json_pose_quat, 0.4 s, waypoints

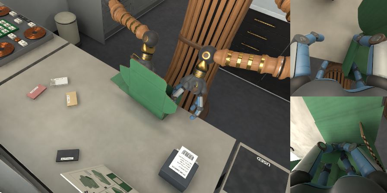R 596 -93 20, 41 10 -91, -40 91 -8, 2, tips 0 -13 177, 9 -3 177, -3 9 178, -12 0 178. L 592 175 71, 47 4 -88, 78 -50 39, 127, tips 0 73 179, 73 0 179, 0 -73 179, -78 1 178. Base. Camera 1225 289 871, -56 -29 -78, -57 82 10
{"right": {"position": [0.596, -0.093, 0.020], "rotation": [0.216, -0.209, 0.954, 0.004], "gripper": 0.002, "thumb": [0.000, -0.013, 0.177], "index": [0.009, -0.003, 0.177], "middle": [-0.003, 0.009, 0.178], "ring": [-0.012, 0.000, 0.178]}, "left": {"position": [0.592, 0.175, 0.071], "rotation": [0.105, 0.838, 0.491, 0.216], "gripper": 0.127, "thumb": [0.000, 0.073, 0.179], "index": [0.073, 0.000, 0.179], "middle": [0.000, -0.073, 0.179], "ring": [-0.078, 0.001, 0.178]}, "base": [0.000, 0.000, 0.000]}

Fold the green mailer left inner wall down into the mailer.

{"right": {"position": [0.596, -0.095, 0.010], "rotation": [0.212, -0.208, 0.955, 0.003], "gripper": 0.000, "thumb": [0.000, 0.006, 0.165], "index": [-0.019, 0.000, 0.157], "middle": [0.000, -0.021, 0.156], "ring": [0.019, 0.000, 0.157]}, "left": {"position": [0.604, 0.167, 0.077], "rotation": [0.088, 0.887, 0.387, 0.239], "index": [0.074, 0.000, 0.179], "ring": [-0.070, -0.002, 0.179]}}
